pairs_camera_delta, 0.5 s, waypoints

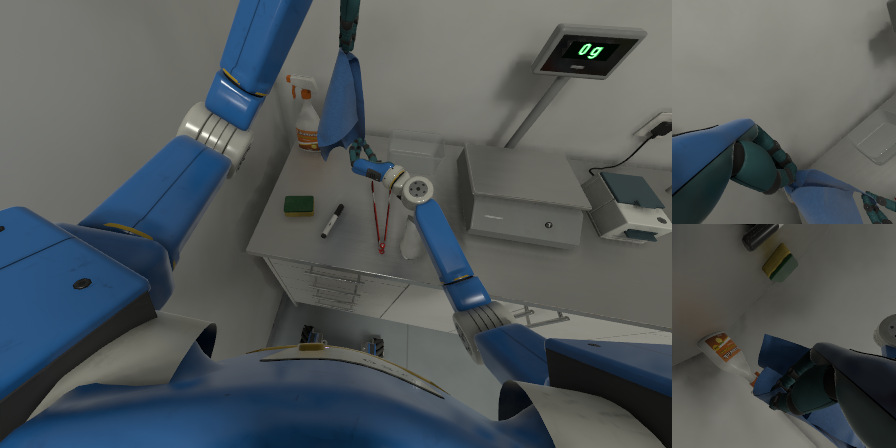R 70 -228 647, -13 -89 44, -99 11 -7, 0, tips 15 38 126, 22 50 126, 4 48 126. L 24 -363 452, 3 42 91, -17 90 -41, 0, tips 13 -41 124, 20 -48 125, 3 -50 125. Base. Head 10 57. Camera 1519, 0 -54 -84

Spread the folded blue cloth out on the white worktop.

R: position x=+0 y=+0 z=+0 thumb thumb_x=+2 thumb_y=+20 thumb_z=-8 index index_x=-2 index_y=-13 index_z=-5 middle middle_x=+1 middle_y=-7 middle_z=-4 | L: position x=+0 y=+0 z=+0 rotation rx=-0.4 ry=+0.0 rz=+0.0 grip=+1 thumb thumb_x=+3 thumb_y=-15 thumb_z=-6 index index_x=-1 index_y=+8 index_z=-3 middle middle_x=+1 middle_y=+4 middle_z=-2
